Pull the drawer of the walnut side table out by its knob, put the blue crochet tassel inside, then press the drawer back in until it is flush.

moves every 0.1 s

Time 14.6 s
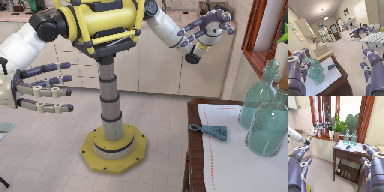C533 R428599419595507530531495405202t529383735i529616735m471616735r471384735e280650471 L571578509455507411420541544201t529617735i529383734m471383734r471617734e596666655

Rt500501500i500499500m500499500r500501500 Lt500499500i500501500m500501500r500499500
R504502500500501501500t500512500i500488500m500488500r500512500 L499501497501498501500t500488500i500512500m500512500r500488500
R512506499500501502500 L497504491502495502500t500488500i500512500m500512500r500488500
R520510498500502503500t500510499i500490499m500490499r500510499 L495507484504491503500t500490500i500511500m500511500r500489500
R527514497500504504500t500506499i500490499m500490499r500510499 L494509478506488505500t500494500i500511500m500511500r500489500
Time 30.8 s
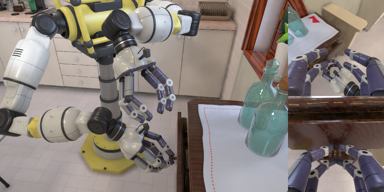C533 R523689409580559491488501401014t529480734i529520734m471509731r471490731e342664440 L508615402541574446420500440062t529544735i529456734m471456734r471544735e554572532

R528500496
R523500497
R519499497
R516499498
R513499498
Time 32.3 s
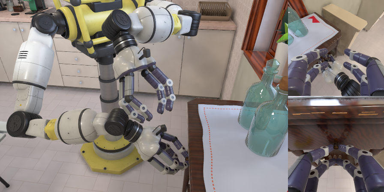C533 R540689407580559490488500401014t529480734i529520734m471509731r471490731e360667440 L508615402541574446420500440062t529544735i529456734m471456734r471544735e554573532

R503499499
hold
R503499499
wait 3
R501499500t500520491i499470487m500480490r500520490
R500499500t500508497i500488496m500492497r500508497
R500499500t500499500i500501500m500501500r500499500
Rt500497500i500503500m500503500r500497500
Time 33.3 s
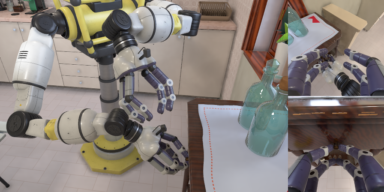C533 R540689407581559490488500401018t529479735i529522735m471511731r471488731e360667440 L508615402541574446420500440062t529544735i529456734m471456734r471544735e554573532

Rt500495500i500504500m500504500r500496500
R499500500t500485500i500514500m500519502r500482502
R491501501t500475500i500527500m500532503r500469503
R483501502t500475500i500526500m500534503r500467503 L500500500
R472499503t500485500m500523501r500477501
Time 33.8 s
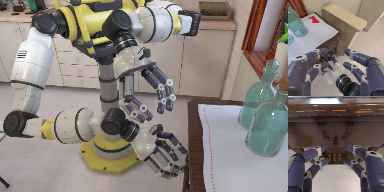C533 R535689408580559490487500401075t529450735i529550735m471546735r471455735e357666440 L508615402541574446420500440062t529544735i529456734m471456734r471544735e554573532

R465497505i500506500
R460496506
R459494506
R463493505m500501500r500499500
R468494505
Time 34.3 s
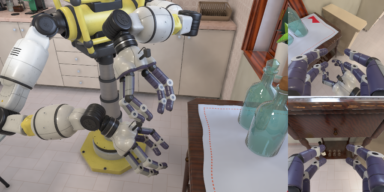C533 R514685410581558489487500401080t529447735i529553735m471553734r471447734e335662441 L508615402541574446420500440062t529544735i529456734m471456734r471544735e554573532

R476494504
R482496503
R490499501
R497499500
hold
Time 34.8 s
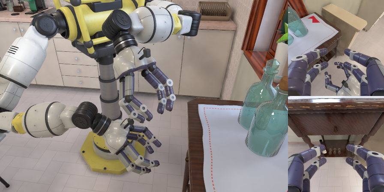C533 R508684411581558490487500401080t529447735i529553735m471553734r471447734e327658441 L508615402541574446420500440062t529544735i529456734m471456734r471544735e554573532

hold
hold
hold
hold
hold
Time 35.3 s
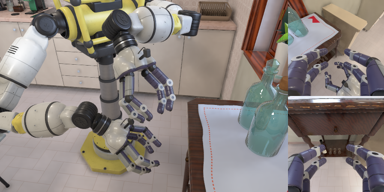C533 R508684411580559490488500401080t529447735i529553735m471553734r471447734e327658441 L508615402541574446420500440062t529544735i529456734m471456734r471544735e554573532

hold
hold
hold
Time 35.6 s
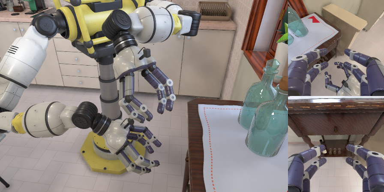C533 R508684411580559490488500401080t529447735i529553735m471553734r471447734e327658441 L508615402541574446420500440062t529544735i529456734m471456734r471544735e554572532

hold
hold
hold
hold
hold
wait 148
done
